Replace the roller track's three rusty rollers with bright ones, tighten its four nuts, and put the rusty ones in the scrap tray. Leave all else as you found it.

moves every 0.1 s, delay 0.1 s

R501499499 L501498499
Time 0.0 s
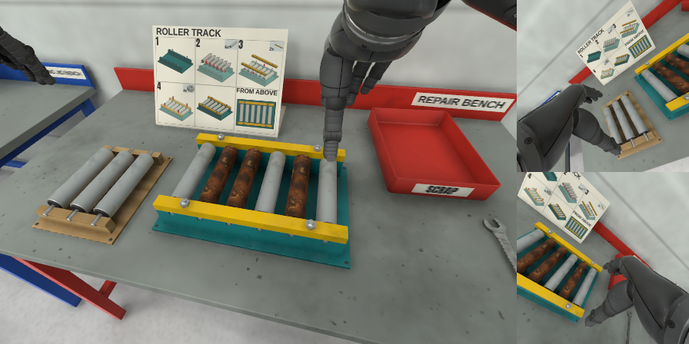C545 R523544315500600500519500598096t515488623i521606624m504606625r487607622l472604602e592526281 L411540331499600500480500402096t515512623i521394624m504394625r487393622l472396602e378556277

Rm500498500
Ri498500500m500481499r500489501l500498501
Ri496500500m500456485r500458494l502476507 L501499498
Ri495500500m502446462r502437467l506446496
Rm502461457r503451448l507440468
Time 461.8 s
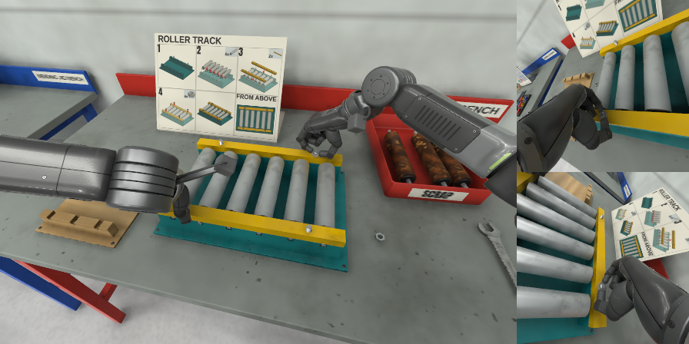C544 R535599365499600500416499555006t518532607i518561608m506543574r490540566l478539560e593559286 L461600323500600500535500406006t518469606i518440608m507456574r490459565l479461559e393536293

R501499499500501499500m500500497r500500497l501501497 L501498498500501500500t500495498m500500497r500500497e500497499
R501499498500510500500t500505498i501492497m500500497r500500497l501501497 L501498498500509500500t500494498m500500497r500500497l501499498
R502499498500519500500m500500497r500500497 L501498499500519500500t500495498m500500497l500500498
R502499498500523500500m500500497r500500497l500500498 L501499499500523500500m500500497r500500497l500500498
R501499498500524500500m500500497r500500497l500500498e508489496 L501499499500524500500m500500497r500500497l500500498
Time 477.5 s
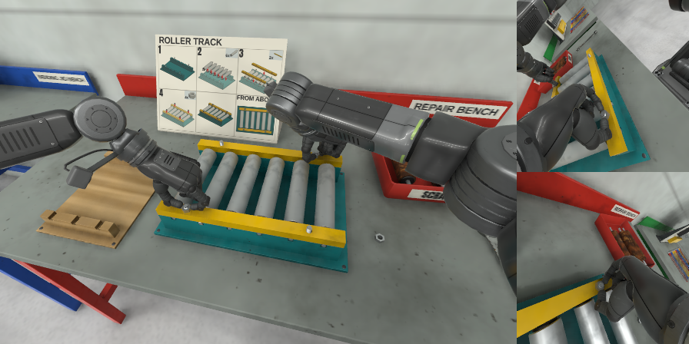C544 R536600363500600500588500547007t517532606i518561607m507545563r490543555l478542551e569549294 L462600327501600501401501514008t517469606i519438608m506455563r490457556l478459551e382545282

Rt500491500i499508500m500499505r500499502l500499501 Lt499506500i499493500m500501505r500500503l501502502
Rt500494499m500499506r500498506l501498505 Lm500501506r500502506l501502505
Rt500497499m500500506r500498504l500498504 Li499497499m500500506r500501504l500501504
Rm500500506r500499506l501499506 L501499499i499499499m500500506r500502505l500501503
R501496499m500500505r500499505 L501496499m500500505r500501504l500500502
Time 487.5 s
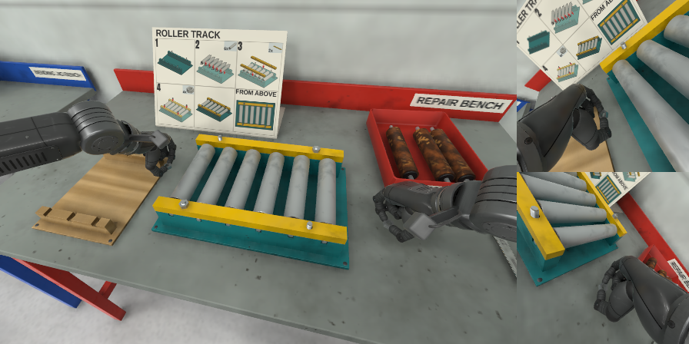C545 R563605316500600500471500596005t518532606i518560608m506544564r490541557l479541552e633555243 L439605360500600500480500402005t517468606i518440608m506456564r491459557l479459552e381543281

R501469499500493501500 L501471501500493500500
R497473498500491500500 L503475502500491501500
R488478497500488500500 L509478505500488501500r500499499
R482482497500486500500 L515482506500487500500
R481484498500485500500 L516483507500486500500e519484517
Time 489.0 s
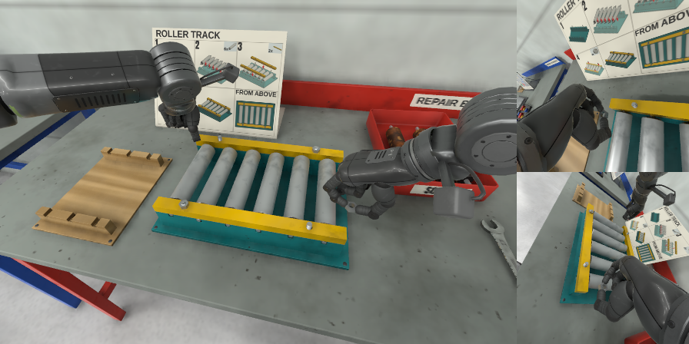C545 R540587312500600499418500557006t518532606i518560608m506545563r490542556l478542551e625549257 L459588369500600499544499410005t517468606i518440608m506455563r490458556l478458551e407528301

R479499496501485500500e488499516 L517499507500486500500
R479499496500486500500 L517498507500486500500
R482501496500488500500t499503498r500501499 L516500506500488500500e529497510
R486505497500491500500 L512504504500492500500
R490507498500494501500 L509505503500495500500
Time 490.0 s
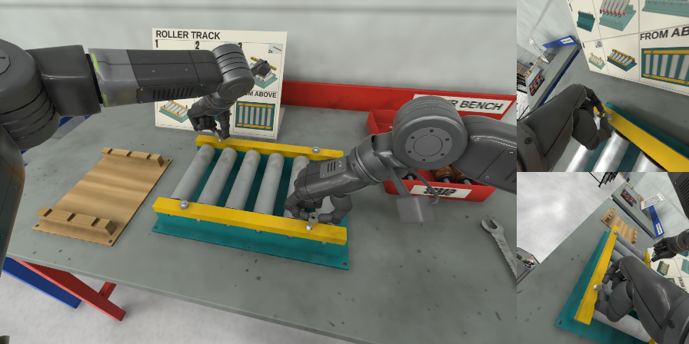C545 R523592310499600499403499523005t517532606i518560608m506545563r490543556l478542551e615552270 L473593375500600499572499431005t517468606i518440608m506455563r490458556l478458551e429530310

hold
hold
hold
Lt499497499i501506496r500499500
hold
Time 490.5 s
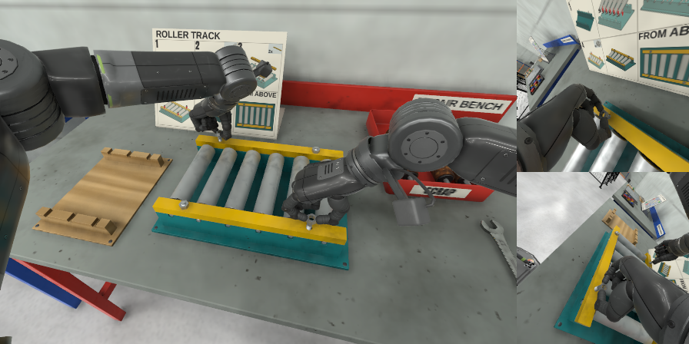C545 R523593310499600500403499523005t517532606i518560608m506545563r490543556l478542551e614552270 L474593376500600499572500431005t517468606i518440608m506455563r490458556l478458551e430530311

hold
hold
hold
L499499499500499500500
hold
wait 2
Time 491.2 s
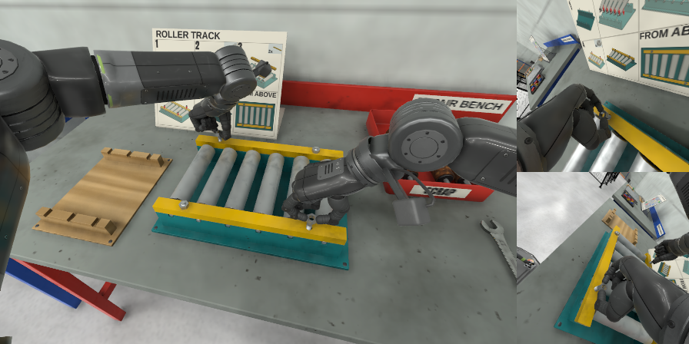C545 R523593310499600500403499523005t517532606i518560608m506545563r490543556l478542551e614552270 L473593376500600499573500432005t517468607i518440608m506455563r490457556l478458551e430530311

R499501499 L499499499
R498502499 L499500499
R498503498 L499502499
R498503498 L499502499
R499502499
hold
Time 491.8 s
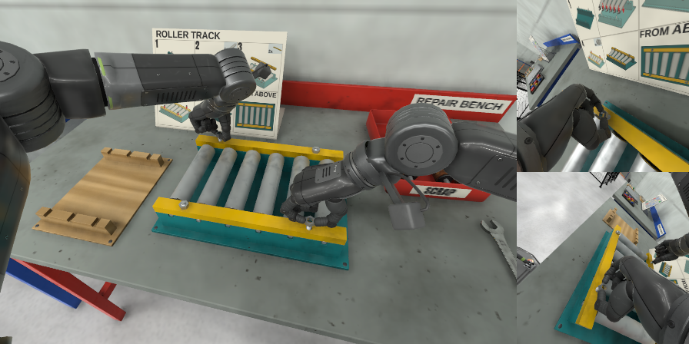C545 R522594310499600500403499523005t517532606i518560608m506545563r490543556l478542551e614553270 L473594376500600499573500431005t517468607i518440608m506455563r490457556l478458551e430531311

hold
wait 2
R500499498t499503499i501494496 L500499498
R501500498 L500500498
R501500498
R501501498 L500501499
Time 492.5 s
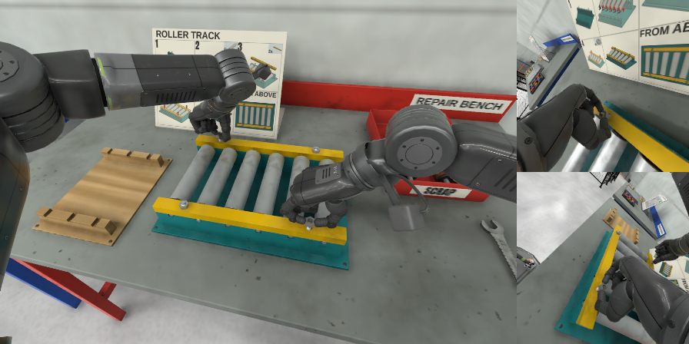C545 R522595310499600500403499523006t517532607i518560608m506545563r490543556l478542551e614553270 L473595375500600499573500431005t517468607i518440608m506455563r490457556l478458551e429531311

R500501498 L500501499
R500501499 L500501499
R500501499 L500501499
R500502499 L500501499
R500499499 L500498499
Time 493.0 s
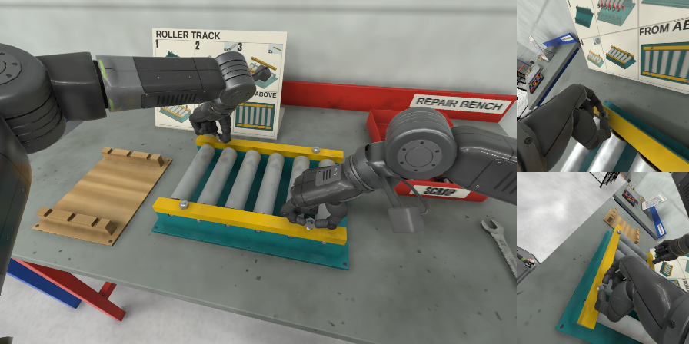C545 R522595309499600500403499523006t517532607i518560607m506545563r490543556l478542551e615554270 L473596375500600499573500431005t517468607i518440608m506455563r490457556l478458551e429531311

hold
hold
hold
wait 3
R499499500 L500499500
hold
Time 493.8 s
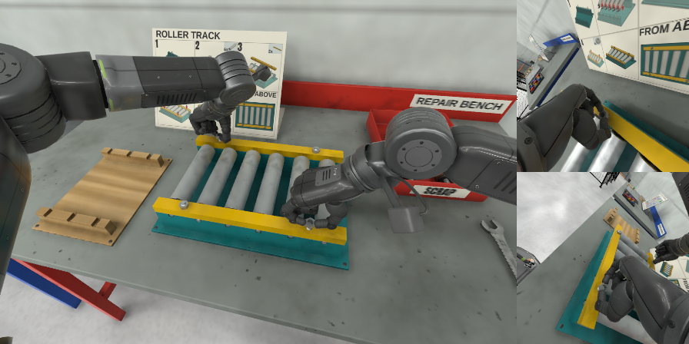C545 R522595309499600500403499523006t516532607i518560607m506545563r490543556l478542551e615554270 L473595375500600499573500431005t517468607i518440608m506455563r490457556l478458551e429531311

L500500500
R500500499
R500501499 L499501499
R500501499
R500501499 L499501499
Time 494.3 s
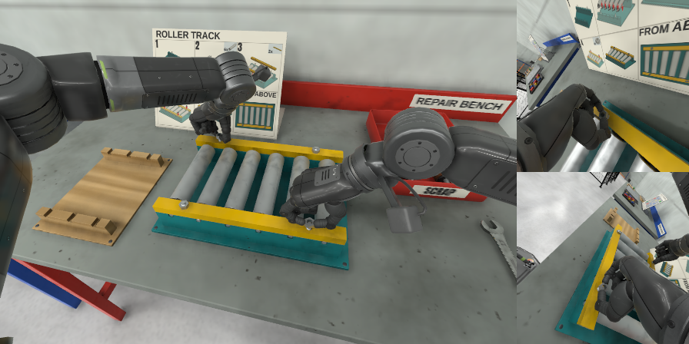C545 R522596310499600500403499523006t516532607i518560607m506545563r490543556l478542551e614554270 L473596376500600499573500431005t517468607i518440608m506455563r490457556l478458551e429532311

R500501499
R500501499 L500500499
L500500499
R499500499 L500501499
R499500499
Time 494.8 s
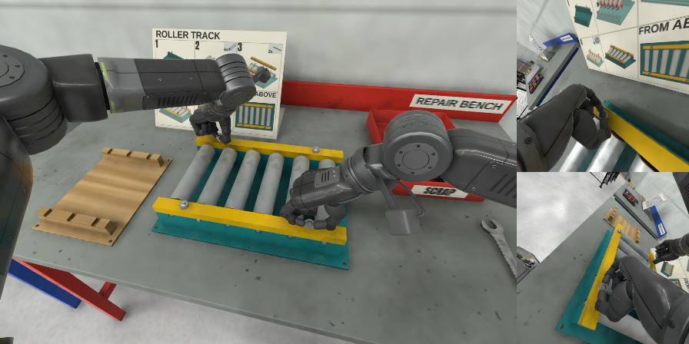C545 R522597310499600500403499523006t516532607i518560607m506545563r490543556l478542551e614554270 L473597376500600499573500431005t517468607i518440607m506455563r490457556l478458551e429532311

hold
hold
Rt501504498i501494498 L500499499500501500500t501496498
R500500499500509500500 L499500500500510500500i501506497
R500500499500520499500 L499500500500521500500
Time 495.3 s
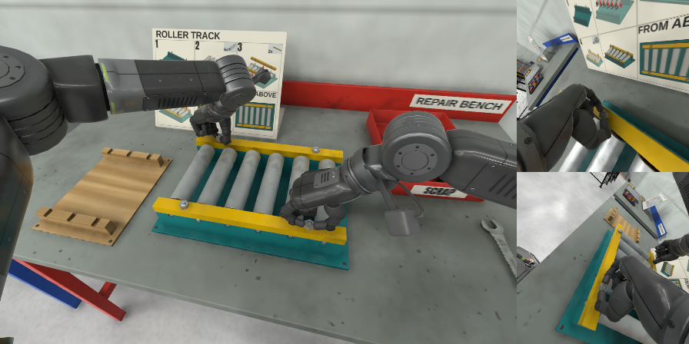C545 R522597310499600500403499524006t517532607i518560607m506545563r490543556l478542551e614555270 L473597376500600499572500430005t517468607i518440607m506455563r490457556l478458551e429532311

R500501499500527499500i501494497 L499500500500527500500t500495498
R500500499500529500500 L499500500500528500500
R500500498500529500500 L499499500500529500500
R500500498500529500500 L499500500500529499500
R500500498500529500500 L499500500500529499500
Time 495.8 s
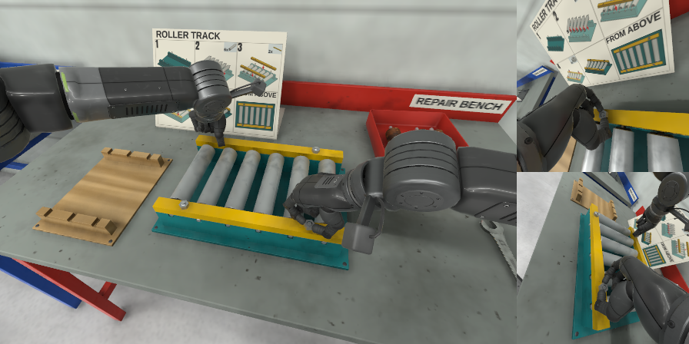C545 R522597310499600500422500563006t517532607i518560607m506545563r490543556l478542551e616551269 L472597376499600499535500406005t518468607i518440607m506455563r490457556l478458551e418533308

R500500498500529499500 L499500500500529500500
R500500498500529499500 L500500500500529500500
R500500498500529500500 L500499500500529500500
R500500498500529500500 L500500500500529500500
R500500498499528499500 L500500500500529499500
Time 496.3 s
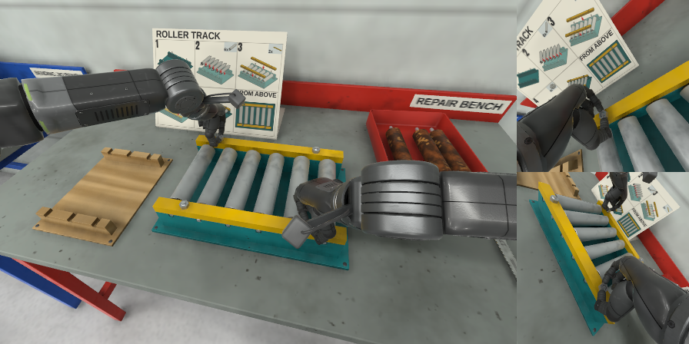C545 R522597310499600500465499594006t517532607i518560607m506545563r490543556l478542551e610550274 L472597377499600499483499401005t518468607i518440607m506455563r490457556l478458551e407537304

R500500498499529499500 L500500500500529499500
R500500498500529499500 L500500500500528500500
R500500498500528499500 L500499500500528500500
R500500498499528500500 L500500500500529500500
R500500498499529500500 L500500500500529500500
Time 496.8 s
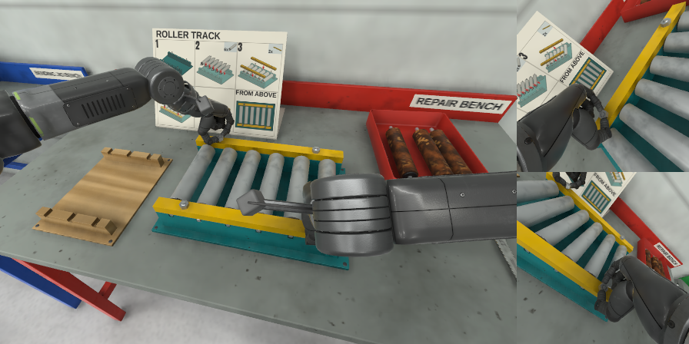C545 R522597310499600501520499598006t517532607i518560608m506545563r490543556l478542551e599549283 L472597378499600500433499426005t518468607i518440607m506455563r490457556l478458551e404543303

R499500497499529499500 L500500499500529500500
R499500497499529499500 L500500499500529499500
R499501497499528499500 L500500499500528499500
R499500498499519499500 L500500499499520500500
R499500498500508500500
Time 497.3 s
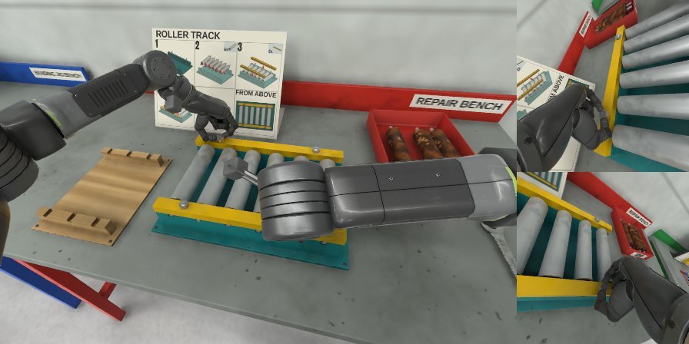C545 R522597310500600501565500576006t517532607i518560607m506545563r490543556l478542551e585550289 L473597378500600501405500468005t518468607i518440607m506455563r490457556l478458551e409550306

R500500498500502500500
L499500499500500500500
hold
hold
hold
Re500495500 L500499499500500500500
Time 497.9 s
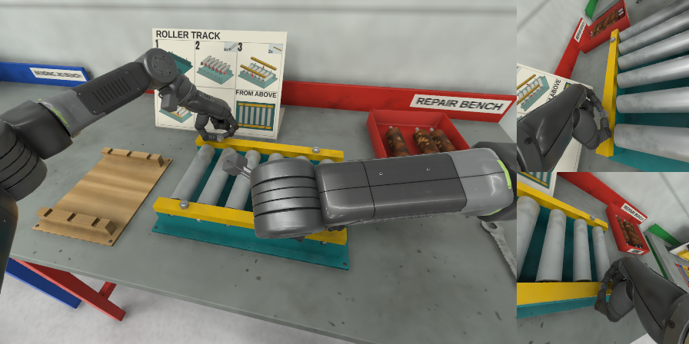C545 R522597310500600501568499573006t517532607i518560607m506545563r490543556l478542551e583548289 L473597379500600501404500472005t518468607i518440607m506455563r490457556l478458551e410551307

hold
hold
Lt498495498
Rt501503499i501495498 Lt499497498i501504498
Rt500501500i500499500 Lt500499500i500501500
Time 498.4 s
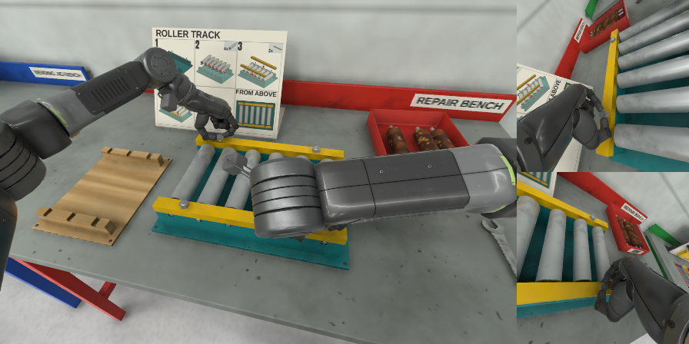C545 R522597310500600501568500573006t517532607i518560607m506545563r490543556l478542551e583547289 L473597378500600501404501472005t518468607i518440607m506455563r490457556l478458551e410551307

Rt500499500i500501500 Lt500501500i500499500
Rt500498500i500501500 Lt500502500i500499500
Rt500497500i500502499 Lt500503500i500498499
Rt500497500i500502500 Lt500503500i500498500
Rt499494501i499507500m500499502r500499502l500499501 Lt500506501i499494500m500501502r500501502l500501501
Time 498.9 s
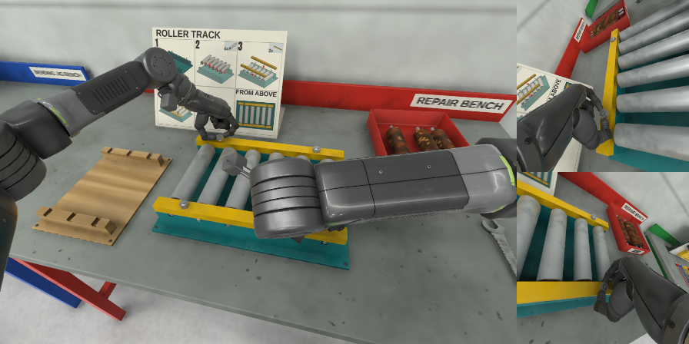C545 R522597310500600500568500573009t517530607i518562607m506545563r490543556l478542551e584547289 L473597378500600501404501472008t518470607i518438607m506455563r490457556l478458551e411551307

Rt500495500m500499506r500499504l500498504 Lt499505500i499493500m500501506r500503503
Rm500498507r500498507l501497504 Li499495500m500502507r500503504l500502505
Rm500500506l501499505 Lm500501507r500501506
R501499499500496500500m500500505r500500504e503495498 L501498499500496500500m500500505
R501499499500482500500m500501504r500500502l500500503e513475492 L500499499499482501500r500500502l501500502
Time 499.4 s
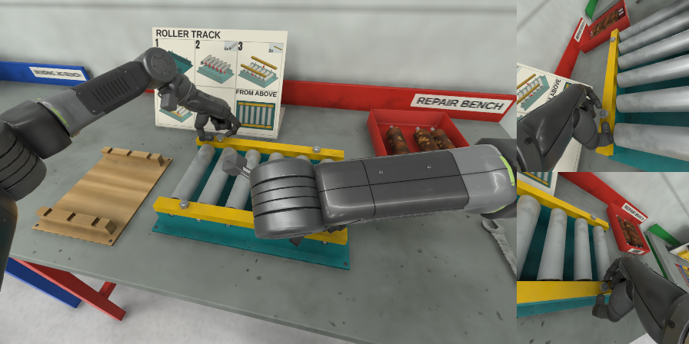C545 R522597310500600500568500573017t517524607i517569608m506543570r490540562l479539556e584547289 L473597378500600501404501472017t517476607i517431607m506457570r490460561l478461555e411551307

R502499499500468500500r500500502e525467485 L499499498499467501500m500499502r500500502
R502499499500461500500r500500502l500500502 L499499497500461500500r500500502l500500502
R501498499500460501500 L500497497501460499500r500500502l500500502
R501499499500460501500r500500501 L501499497500460500500
R501499500500460501500 L501499498500460500500
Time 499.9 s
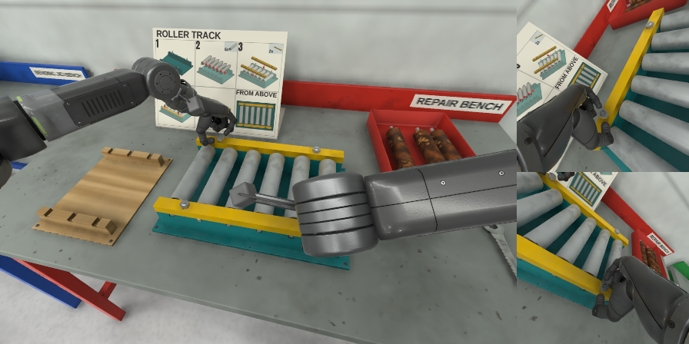C545 R522597310500600500522500598018t517524607i517569608m506544574r490541566l479539559e596538283 L472597378499600500432500427018t517476607i517430607m506456574r490460565l478461558e404545303

R501499500500460500500 L501499498500460500500l500500501e510484503
R501498500500459501500 L500498498500459500500
R501498500500459501500 L500498498500458500500
R501499500500459501500 L501500497500458500500
R500499500500459501500 L501499498500458500500e531492513
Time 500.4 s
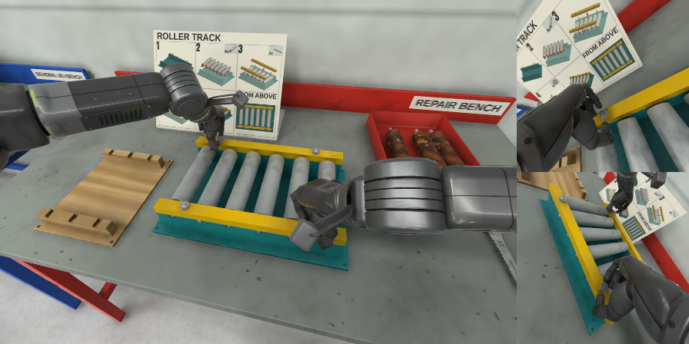C545 R523598310500600499457501590018t517524607i517569608m506544574r490540566l479539560e612543272 L472598377500600499490499400018t517476607i517430607m506456574r490460566l478461560e409539305

R499499500500459501500 L501498498500458501500
R500499500500459501500 L501498498500459501500
R499499500501460501500 L501499497499460500500
R499499499501473501500 L500500497499473500500
Le513499503
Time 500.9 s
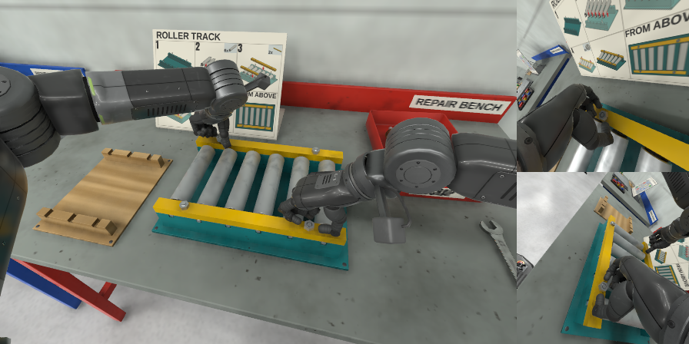C545 R523598310500600500405500532018t517524607i517569608m506544574r490540566l479539560e615547269 L473598376500600500566500425018t517476607i517430607m506456574r490460566l478461560e425537311

R500498498500498500500
L500498499500500500500
R500500499 L500499499
hold
L500499499
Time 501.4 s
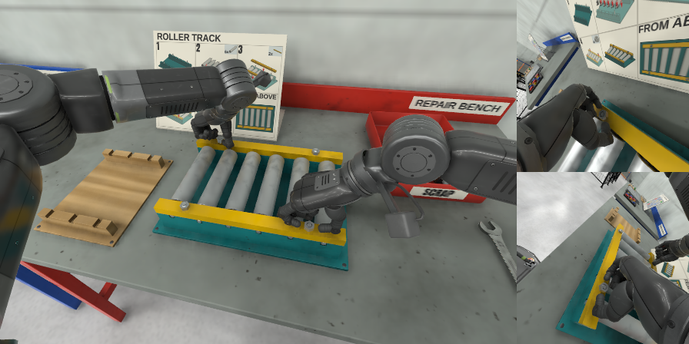C545 R523598310500600500403500522018t517524607i517569608m506544574r490540566l479539560e615549270 L473598376500600500573500432018t517476607i517430607m506456574r490460566l478461560e428537312

hold
hold
R500499499
Rt500505500i500495500 L500499500t501495500i501505501
hold
Ri500495500 Li500505500
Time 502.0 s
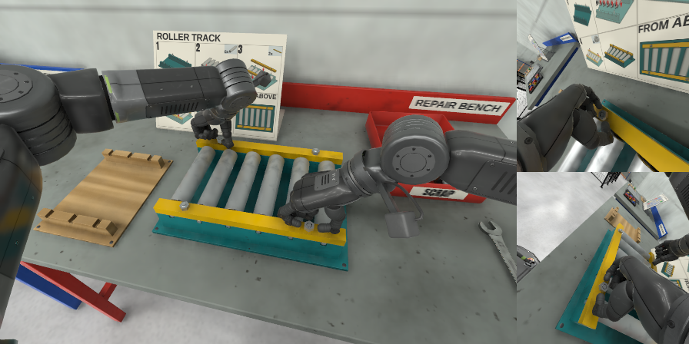C545 R523598310500600500403500522014t517527607i517567608m506544574r490540566l479539560e615549270 L473598376500600499573500431014t517474607i517433608m506456574r490460566l478461560e428537312

Ri501495500 Lt500498500i500506500
Rt500502500i500495500
Ri501495500 Lt500498500i501505500
Rt500503500i500500499 Lt500497500i501506500
Rt500504500i500501500 Lt500497499i500501499
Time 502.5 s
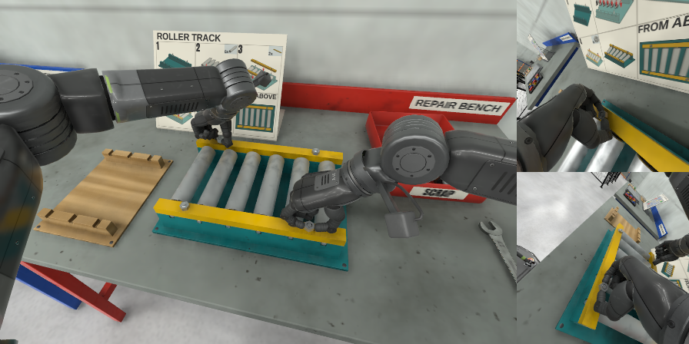C545 R523598310500600500403500522007t517530607i518561608m506544574r490540566l479539560e615549270 L473598376500600499573500431007t518470607i518440609m506456574r490460566l478461560e428537312

Rt500502500i500499500 Lt500499499i500502498
Rt501501499i501496499r500500499l500500499 Lt500497498i501505497m500500498r500500498l501500498
Rt501502497i501493497m500500497r500500497l500500497 Lt500495497i501507496m500500497r500500497
Rt501504497i501492496l501500497 Lm500500497l501500497
R501499499500506500500i501493497m500500497r500500497 L500498499500506500500t500495498i501508497m500500497r500500497
R501499499500518500500t500505498i501493497m500500497r500500497l501501498 L500498499500518500500m500500497r500500497l500500497
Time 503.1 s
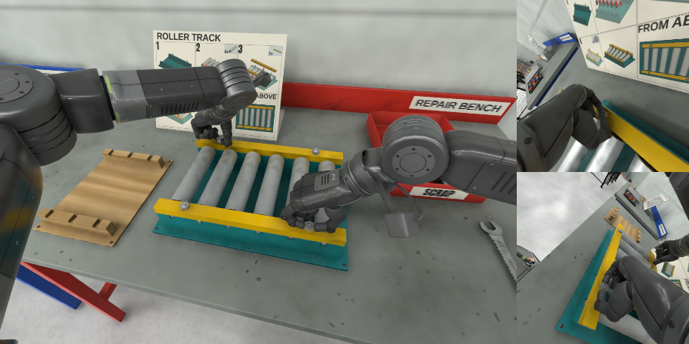C545 R523598310500600500403500522005t518532606i518560608m506544572r490540564l479539558e615549270 L473598376500600499573499431005t518468606i518441608m506456572r490460563l479461558e428537312

R501499499500528500500m500500497l500500498 L500498499500528500500m500500497r500500497
R501499499500532500500t500505498i501493497m500500497r500500497l500500498 L499499500500531500500
R502499498500532500500m500500497l500500498e499486499 L499499500500532500500t500495497m500500497r500499497l500499498e473500490
R502499498500532500500m500500497r500501497l500501498 L499499499501532500500
R502499498500532500500 L499499499500532499500m500500497l500499498
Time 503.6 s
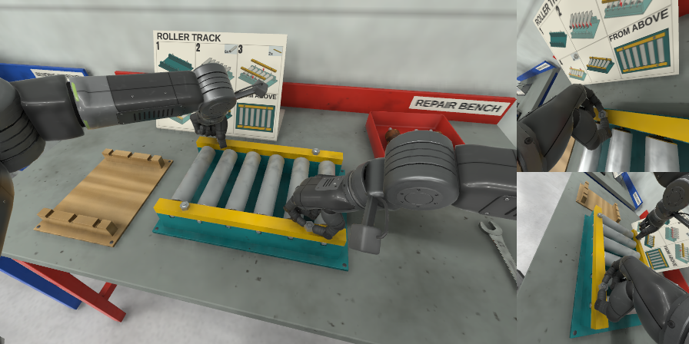C545 R523598310500600500422500563004t517533606i518560608m507544567r490540560l479540554e616544268 L473598377499600499536499407004t518468607i518441609m507456567r491460559l479460554e417537309

R502499498500532500500m500500497r500501498l500501498 L500499500500532499500m500500497r499499498l500499498
R502499498500532500500 L500499500500532500500
R501499498500533499500e480493517 L499499499500533500500e484506492
R501499498500533499500m500501499r500501499l500501499 L499499499500532499500m500499499r500498499l500499499
R501499498500532500500 L500499499500532499500
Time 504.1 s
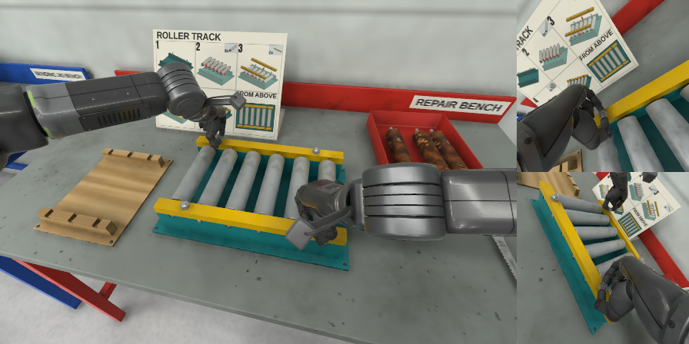C545 R523598310499600500464500593004t518533606i518560608m507544563r490541557l478541551e610541274 L472598377499600500484499401004t518468606i518441609m507456563r490459556l478459551e407540304

R501499497500532500500e473495519 L500499499500532500500
R501499497500532500500 L500499499500532500500e498512501
R500499497500532499500 L500500499500532499500
R500499497500532500500 L500499499500532499500
R500500497500532500500e469487512 L500500499500532500500
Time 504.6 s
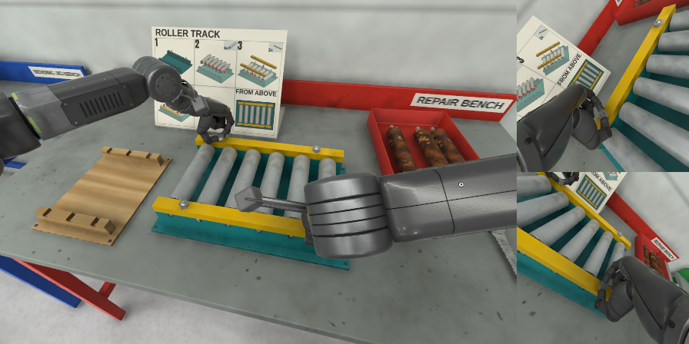C545 R523597309500600500527500596005t518533606i518560608m507545563r490542556l478542551e595537282 L472597377499600500428500430005t518467606i518441609m507455562r490457556l478458551e404545302

R500499497499532500500e467473507 L500500499500533500500
R499499497500526499500e472476504 L500499499500527500500
R500499497500514500500 L500499498500515500500
hold
L499500498
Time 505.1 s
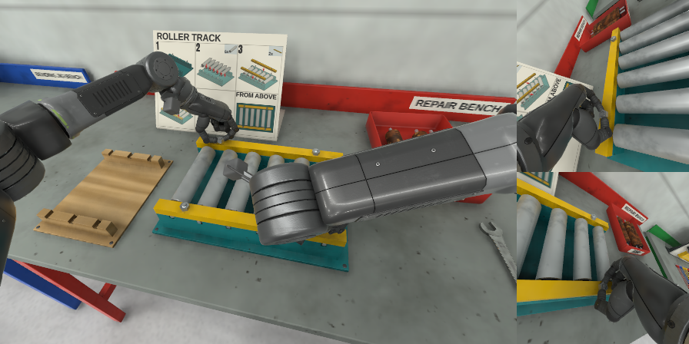C544 R523599310500600501568499573005t517533606i518560608m507545563r490542556l478542551e582531287 L473599379500600501404500471005t519467606i518440609m507455562r490457556l478458551e411551307

R500499498
hold
hold
L500498498500500500500t499496498i502509495
hold
hold
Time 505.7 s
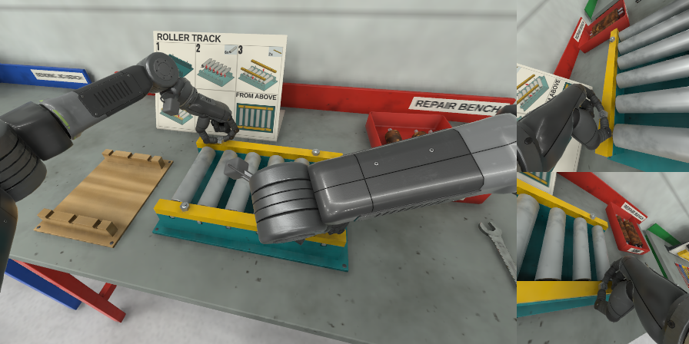C545 R523599310500600500568500573005t518533606i518560608m507545563r490542556l478542551e582531287 L473599379500600501404500472005t518467606i518440609m507455562r490457556l478458551e410551307

L500499499
Rt500503499i501495497 Lt500497499i501506497
Rt500501500i500499500 Lt500499500i500501500
Rt500499500i500501500 Lt500501500i500499500
Rt500498500i500501500 Lt500502500i500499500
Rt500498500i500501500 Lt500502499i500499499
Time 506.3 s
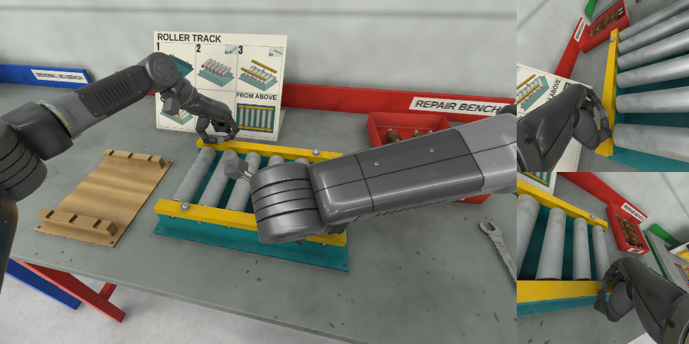C544 R523599310500600500568500573007t518532606i518562609m507545563r490542556l478542551e582531287 L473599379500600501404500471007t518468607i518439609m507455562r490457556l478458551e411551307

Rt500497500i500502500 Lt500503500i500498500
R500500499500500500500t499493500i499507499m500499503r500499502l500499501 Lt499506500i499492499m500501503r500501502l500501501
Ri499508498m500499507r500497503l501497503 Lt499506501i498491499m500502507r500504503l501503503
Ri499505499m500498507r500499506l500499504 Lt499504500i499495499m500502507r500501505l500501504
Ri500501500m500500506r500499504l500499503 Lm500500506r500501504l500501503
